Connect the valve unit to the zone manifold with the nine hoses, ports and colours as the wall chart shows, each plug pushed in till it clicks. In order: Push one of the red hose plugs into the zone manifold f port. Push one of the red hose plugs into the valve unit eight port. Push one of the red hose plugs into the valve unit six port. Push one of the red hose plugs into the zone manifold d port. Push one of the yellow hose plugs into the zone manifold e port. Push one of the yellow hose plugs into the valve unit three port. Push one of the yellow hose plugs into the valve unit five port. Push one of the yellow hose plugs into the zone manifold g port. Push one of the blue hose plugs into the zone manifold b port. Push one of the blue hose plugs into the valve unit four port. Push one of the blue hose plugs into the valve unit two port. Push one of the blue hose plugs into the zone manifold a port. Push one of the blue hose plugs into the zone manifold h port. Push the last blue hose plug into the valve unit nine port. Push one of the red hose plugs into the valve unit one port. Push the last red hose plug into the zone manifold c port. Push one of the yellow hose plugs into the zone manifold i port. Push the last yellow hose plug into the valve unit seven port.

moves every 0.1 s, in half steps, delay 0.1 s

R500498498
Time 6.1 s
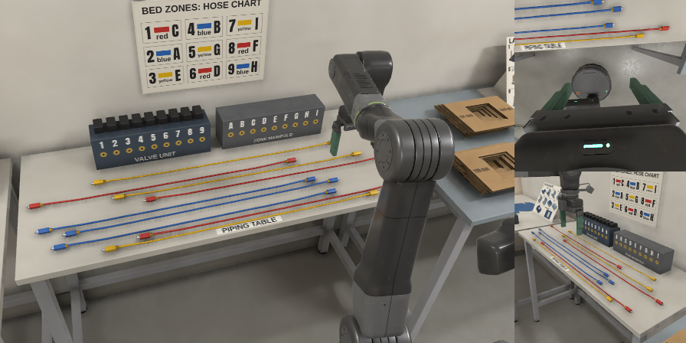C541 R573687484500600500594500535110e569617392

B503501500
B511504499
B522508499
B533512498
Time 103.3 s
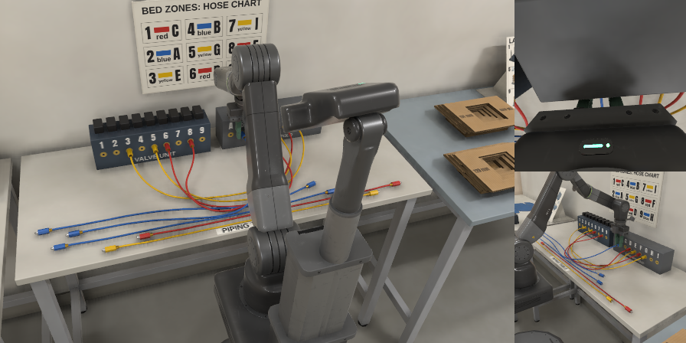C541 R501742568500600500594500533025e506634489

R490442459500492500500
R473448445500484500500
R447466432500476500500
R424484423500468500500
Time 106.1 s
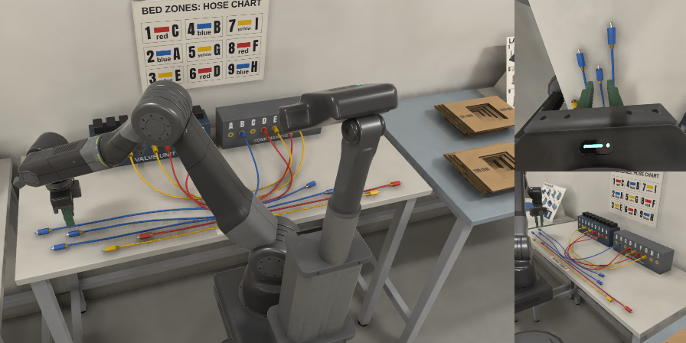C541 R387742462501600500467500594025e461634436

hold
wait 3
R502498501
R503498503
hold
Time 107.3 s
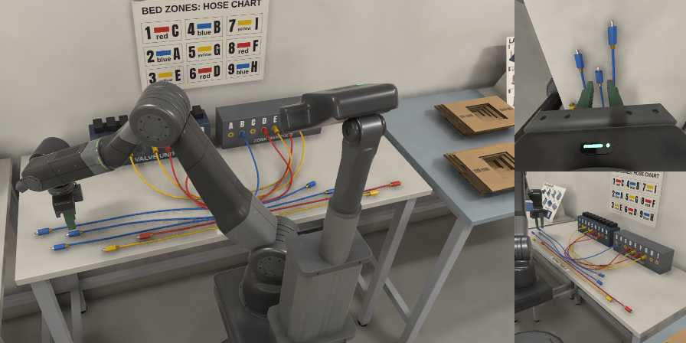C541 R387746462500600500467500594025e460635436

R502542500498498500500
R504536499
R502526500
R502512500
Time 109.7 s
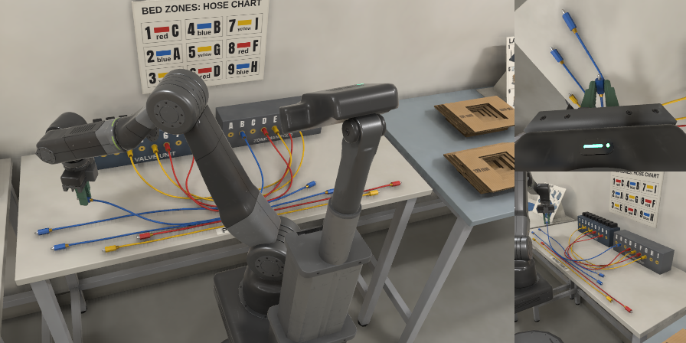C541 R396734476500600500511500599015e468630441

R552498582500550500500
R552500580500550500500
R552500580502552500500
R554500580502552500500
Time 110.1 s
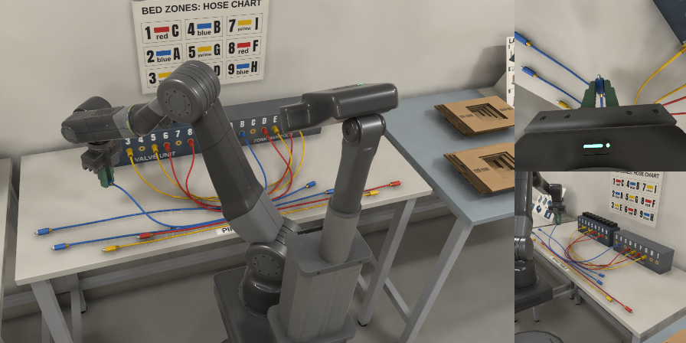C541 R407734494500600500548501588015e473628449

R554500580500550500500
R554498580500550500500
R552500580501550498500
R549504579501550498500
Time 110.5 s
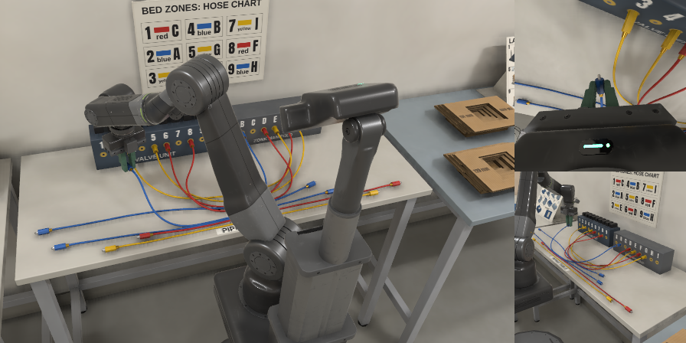C541 R418734512500600500577500563015e476629456

R538512573500546500500
R526520566500538502500
R510530551502524500500
R497532540502512500500
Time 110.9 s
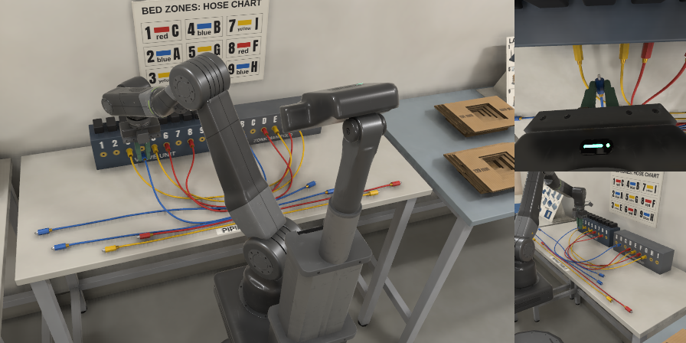C541 R425738528500600500593500536015e476632465

R491524533
R493512530
R496504517
hold
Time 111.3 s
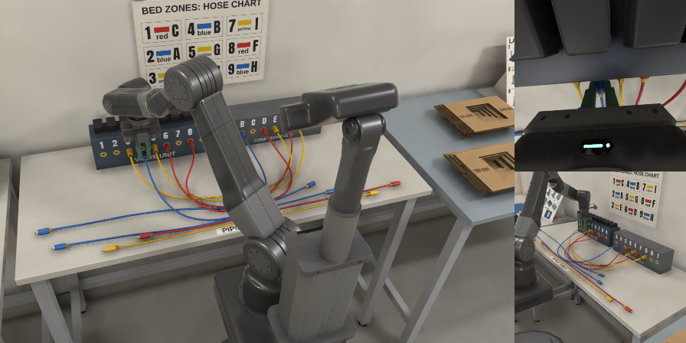C541 R423743535500600500594500533015e472637471

hold
hold
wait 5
R501496504
R498496509
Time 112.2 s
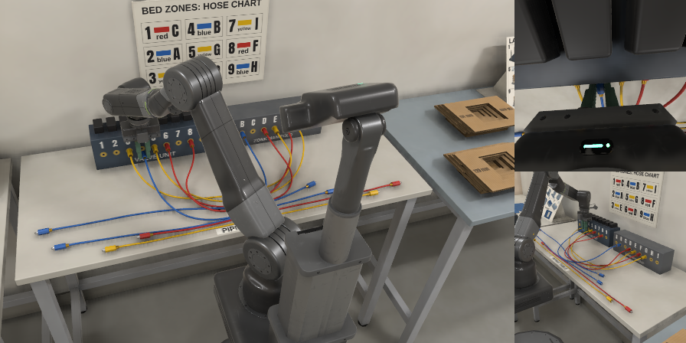C541 R423743535500600500594500533015e472637472

R495496514
R493498516
R495500522
R494498526
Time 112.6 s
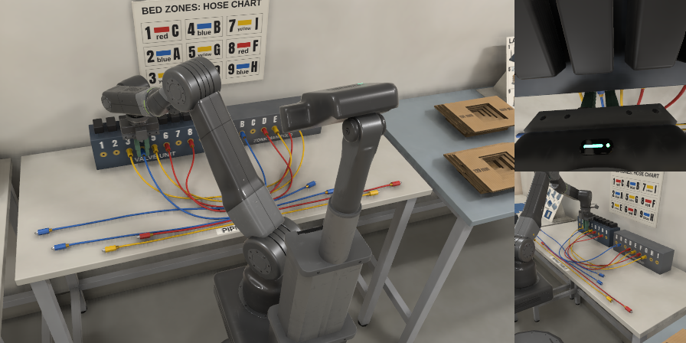C541 R421742538501600500594499533015e471639474

R494498520
hold
R500498502
R503498497
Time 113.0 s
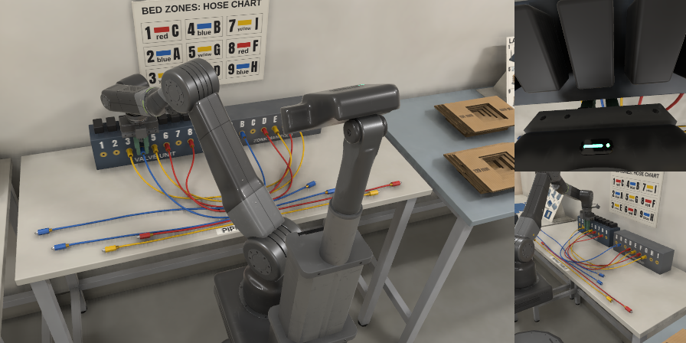C541 R421742540501600501594499533015e470640475

R503498495
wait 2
R503498497498502500514
R503498497498502500510
R503498497500500500500
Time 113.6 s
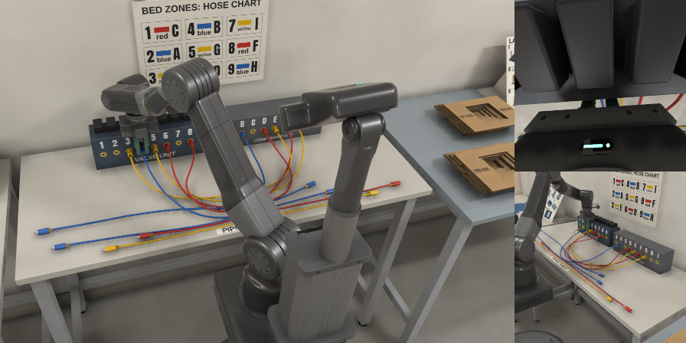C541 R421742540500600500595500533015e470640475

hold
hold
hold
hold
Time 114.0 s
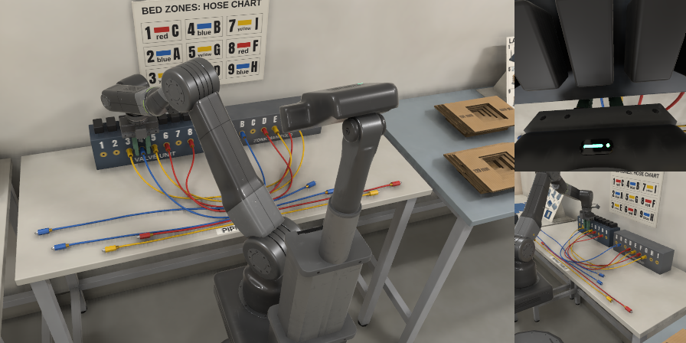C541 R421742540500600500595500533025e470640475

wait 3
R506480490
R506460480
R503450469500494500500
R495454460500486500500
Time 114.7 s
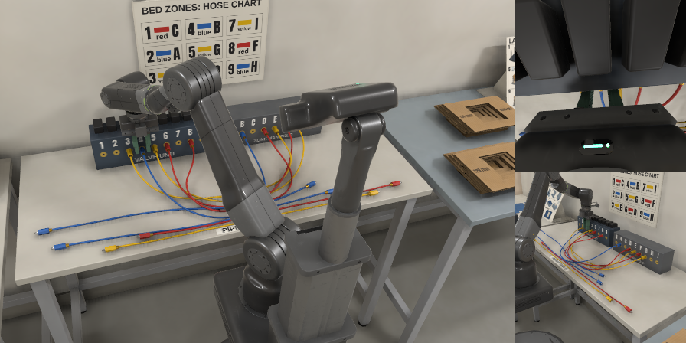C541 R421738538500600500595500533025e472637473

R479462445500474500500
R463470431498462500500
R444484419498452500500
R434494413500448500500
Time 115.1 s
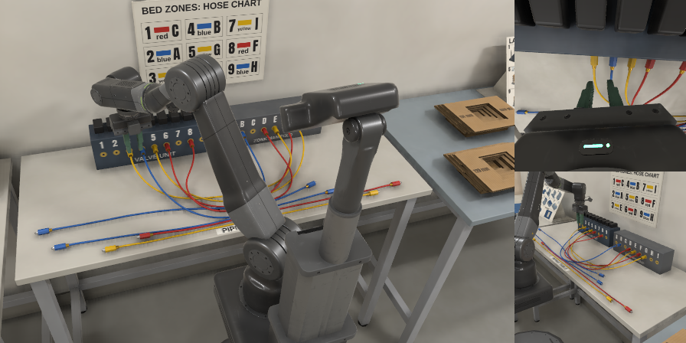C541 R416730527500600500587500550025e474633465

R429500408500446500500
R427498408500446500500
R427498408500446500500
R429498408498446500500
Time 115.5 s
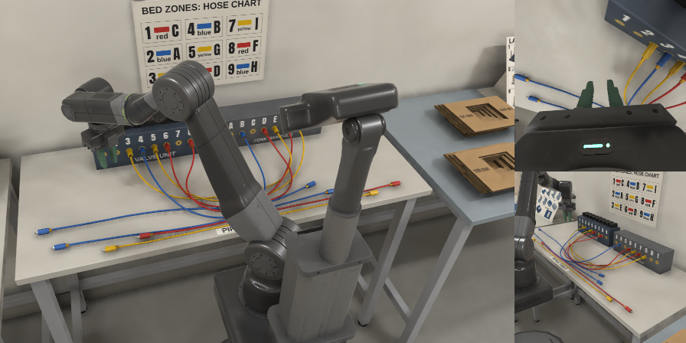C541 R401730507501600500560499580025e468633456

R431498409499446502500
R430498410500446502500
R430498410500446500500
R428498410498448500500
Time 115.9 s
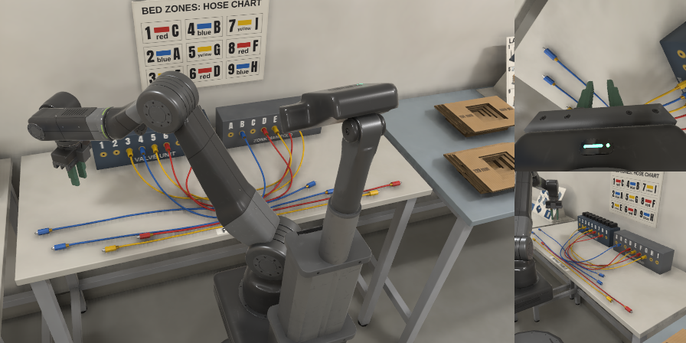C541 R385730487500600501523499597025e461636447

R432508413498450500500
R440520420500452502500
R455538441500458502500
R473548463498466500500
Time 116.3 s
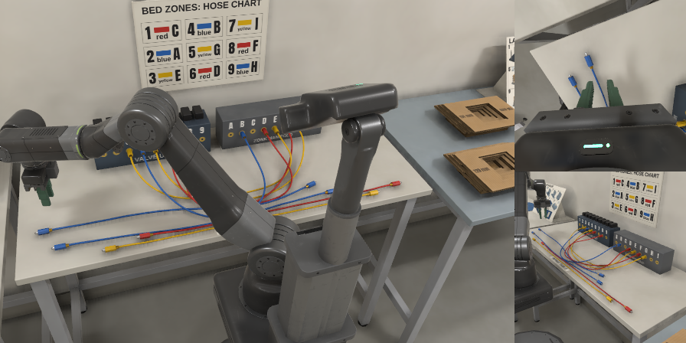C541 R370732468500600500484500599025e452641439

R488548484498480500500
R497540495500492502500
R501522498
R502506500
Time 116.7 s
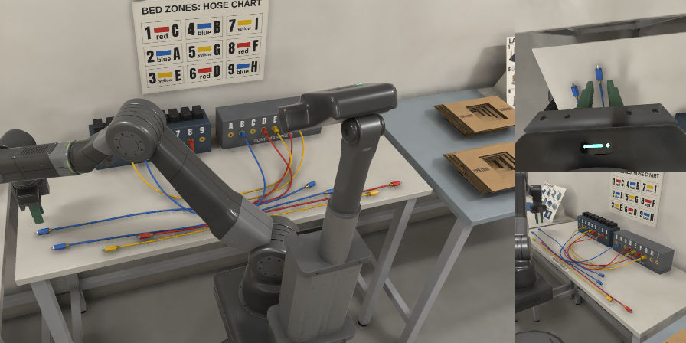C541 R366742463500600500468500595025e447646437

hold
hold
R501516498500498500500
R501532496
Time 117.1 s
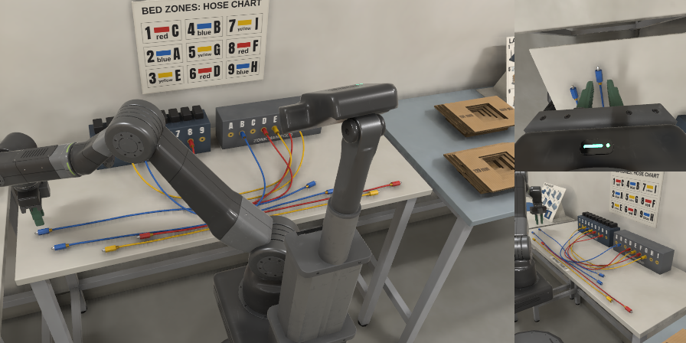C541 R366743463500600500467500595025e447646437

R501542496500498500500
R503542497500496500500
R504538499
R502528500
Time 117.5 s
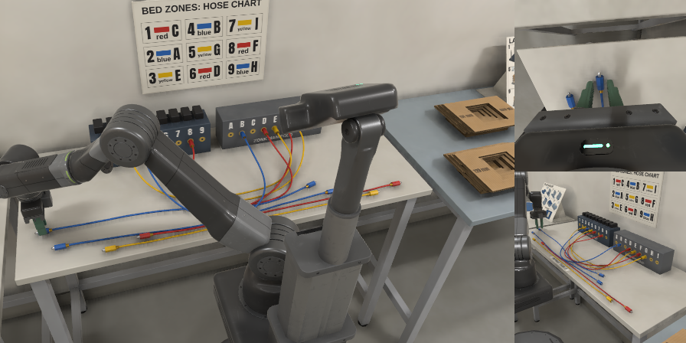C541 R366753462500600500465500594025e444649437

R502514500
hold
hold
R502498500500500500475
hold
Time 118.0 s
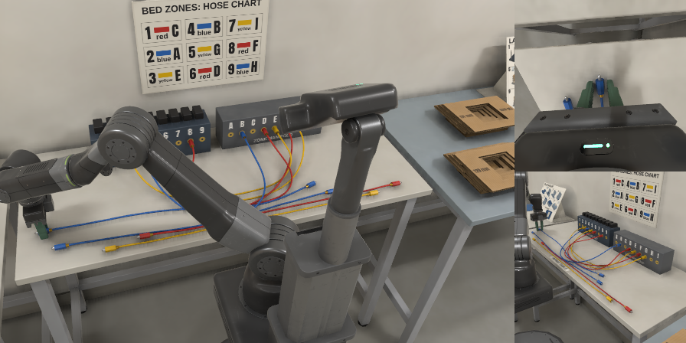C541 R366756462500600500465500594025e442651438

hold
hold
hold
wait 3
R503480503
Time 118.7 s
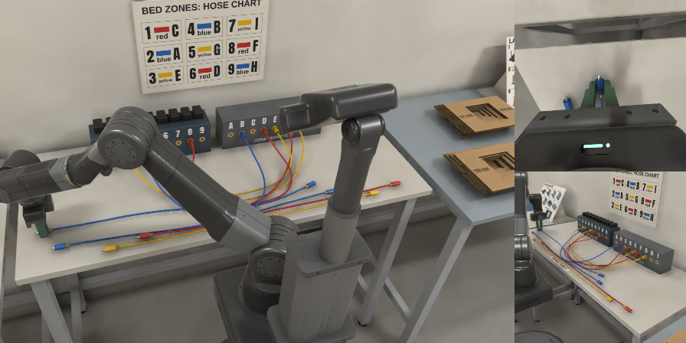C541 R366756462500600500465500594015e442651438

R505460505500502500500
R510450506500510500500
R510446508500520500500
R515438519500532500500
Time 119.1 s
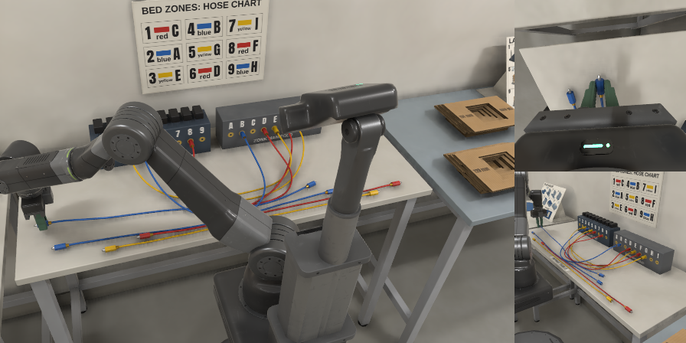C541 R367748464500600500470500595015e445648438

R524432531500542500500
R536442547500548500500
R546460557500550500500
R552480566500550500500
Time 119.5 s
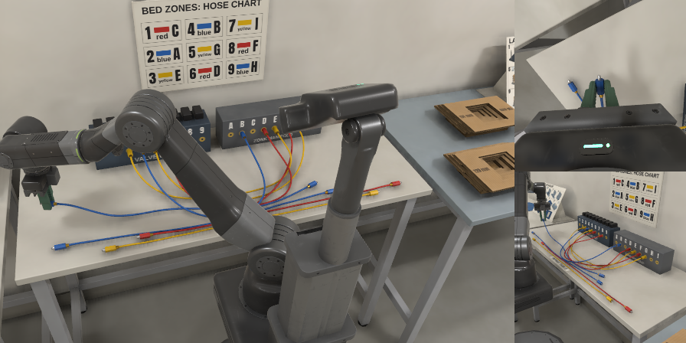C541 R372735472500600500502500600015e452642440

R555492569500550500500
R557498569500550500500
R557500569500550500500
R555498569500550500500
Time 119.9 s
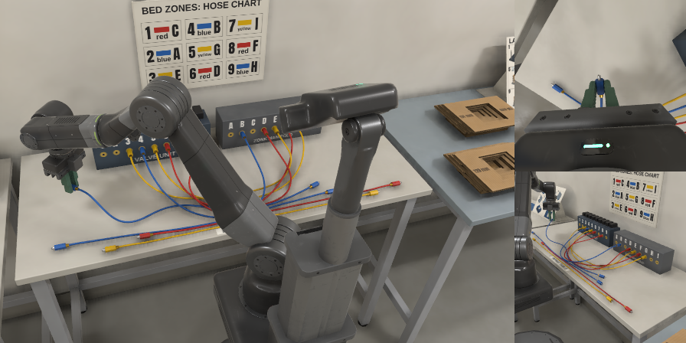C541 R384734487500600500539500592015e459637447

R555500569502550500500
R556500571501550498500
R556500571500550500500
R556502571500550500500
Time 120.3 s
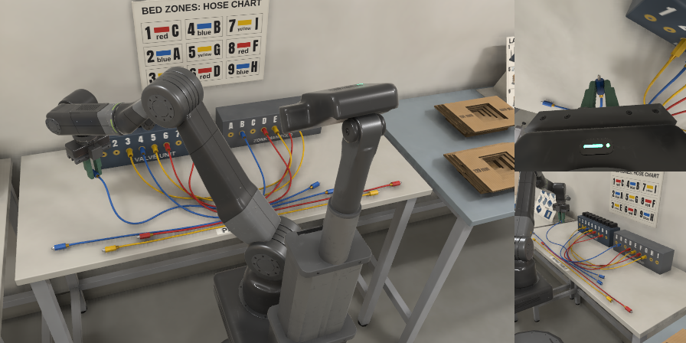C541 R396734503500600500571500570015e464635454

R553504570500550500500
R540512567500546500500
R526520560502538500500
R509528547502524500500
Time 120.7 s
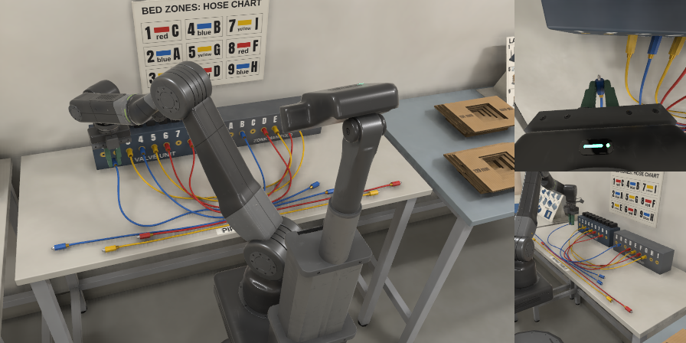C541 R405736518500600499591500541015e467636461

R497532538500512500500
R492524535
R493514530
R498504517
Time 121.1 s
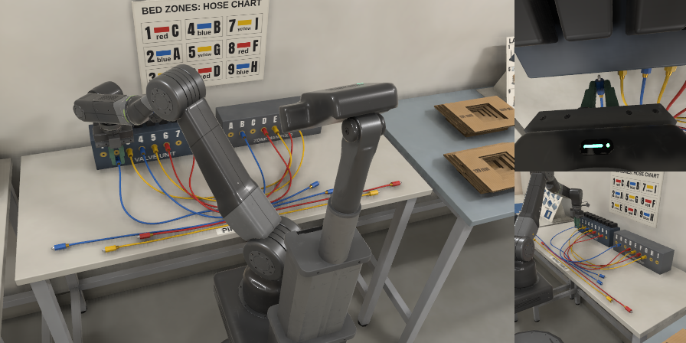C541 R404742527500600499594500533015e463641468

hold
hold
hold
R497498507
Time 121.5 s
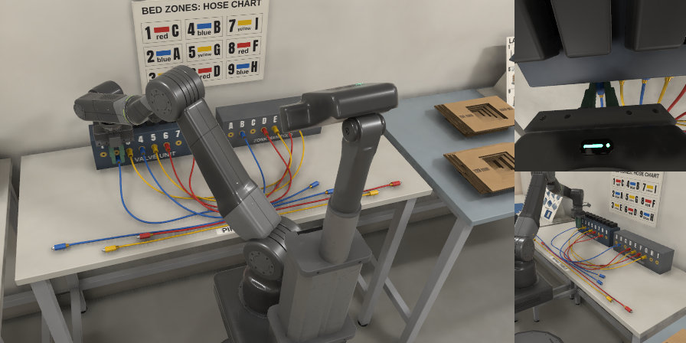C541 R404743528500600500594500533015e462642469

R495498514
R496498517
R496496517
R495496522
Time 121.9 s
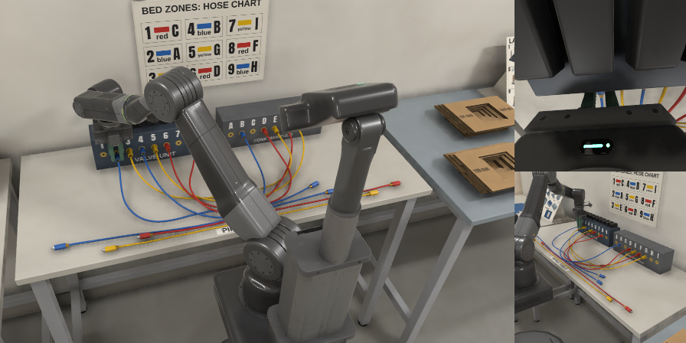C541 R403743531500600499594500533015e461644471

R494498526
R495498522502500501500
hold
R499496504
